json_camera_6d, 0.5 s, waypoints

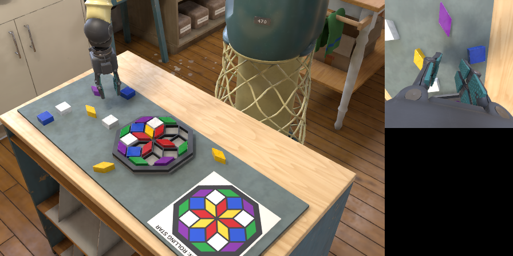R -290 -135 1528, 2 75 66, 94 -24 25, 42. Base. Camera 987, -1 -75 -66
{"arm": {"position": [-0.290, -0.135, 1.528], "rotation": [-0.345, -0.613, 0.711, 0.938, -0.243, 0.247], "gripper": 0.042}, "base": [0.000, 0.000, 0.000]}

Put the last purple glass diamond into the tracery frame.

{"arm": {"position": [-0.350, -0.172, 1.586], "rotation": [-0.476, -0.579, 0.662, 0.879, -0.328, 0.346], "gripper": 0.042}, "base": [0.000, 0.000, -0.001]}
